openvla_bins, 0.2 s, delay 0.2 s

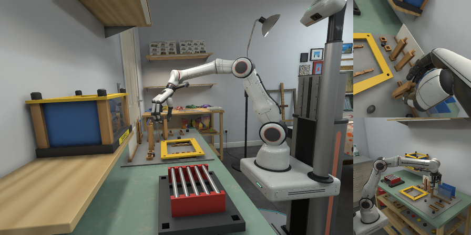R -77 12 1080, 5 98 17, -79 15 -60, 36, tips 21 38 177, 33 95 178, 9 95 178, -14 57 94, -30 55 85. Base. Camera 342, -5 -98 -18

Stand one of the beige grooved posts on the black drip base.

128 130 128 128 128 128 67 128 128 128 128 128 128 128 128 128 128 128 128 128 128 128 128 128 128
